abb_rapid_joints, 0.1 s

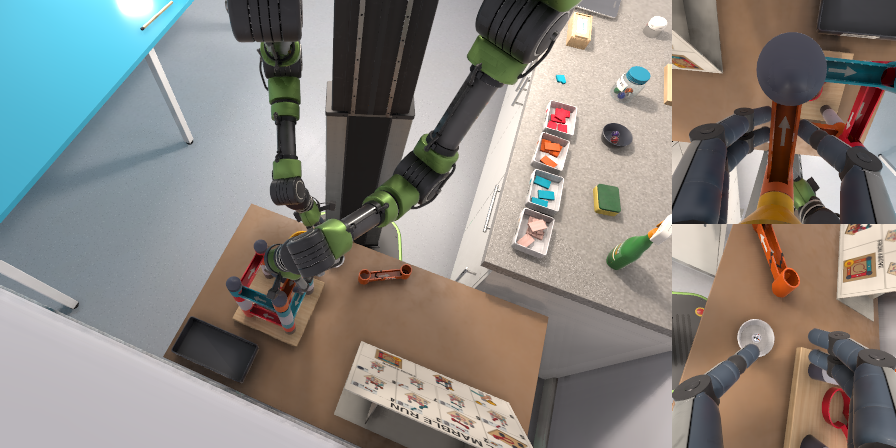R joints -5 -41 107 25 -74 -17, 224 -107 907, 52 46 -72, 83 -7 56, 49, tips 0 -34 146, 12 32 147, -12 32 146. L joints -45 19 90 33 -91 121, 410 -189 1095, 3 4 -100, -35 -93 -5, 21, tips 0 20 144, 12 -18 146, -12 -18 146. Torso joints 843. Base. Camera 736 -95 2065, -45 1 -89, -3 100 3
T_ROB_R: MoveAbsJ [-4.8,-40.6,107.4,25.1,-74.3,-17.0], vmax, fine, tool0;
T_ROB_R: g_MoveTo 48.7;
T_ROB_R: Set_thumb [0.0,-33.7,145.8];
T_ROB_R: Set_index [11.5,32.2,146.6];
T_ROB_R: Set_middle [-11.5,32.1,146.2];
T_ROB_L: MoveAbsJ [-45.4,19.2,90.3,32.7,-91.0,120.5], vmax, fine, tool0;
T_ROB_L: g_MoveTo 20.9;
T_ROB_L: Set_thumb [0.0,19.8,144.2];
T_ROB_L: Set_index [11.5,-18.2,146.1];
T_ROB_L: Set_middle [-11.5,-18.3,145.9];
Set_torso [843.1];
Set_base [0.0,0.0,0.0];

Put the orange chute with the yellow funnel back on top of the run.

T_ROB_R: MoveAbsJ [-4.9,-40.6,107.4,25.1,-74.3,-16.9], vmax, fine, tool0;
T_ROB_R: g_MoveTo 48.4;
T_ROB_R: Set_thumb [0.0,-33.4,145.3];
T_ROB_R: Set_middle [-11.5,31.8,146.2];
T_ROB_L: MoveAbsJ [-46.0,17.9,93.2,31.7,-90.7,120.6], vmax, fine, tool0;
T_ROB_L: g_MoveTo 6.1;
T_ROB_L: Set_thumb [0.0,4.0,138.3];
T_ROB_L: Set_index [11.5,-4.1,140.9];
T_ROB_L: Set_middle [-11.5,-5.0,141.3];
